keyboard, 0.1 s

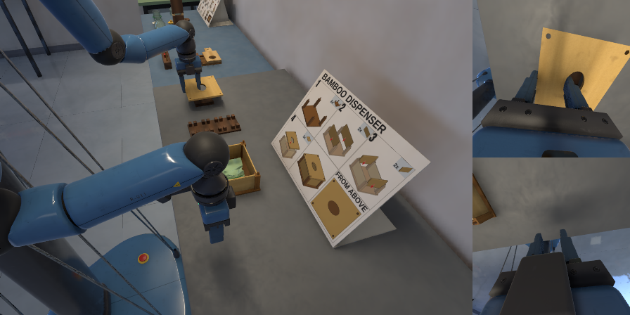R -48 535 336, 0 100 1, 29 1 -96, 36. L -185 588 1033, 0 100 0, 96 0 29, 52. Base. Camera 657, 0 69 72, 100 0 0

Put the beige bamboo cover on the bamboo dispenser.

R> s1 L> d3 r10 s13 x10
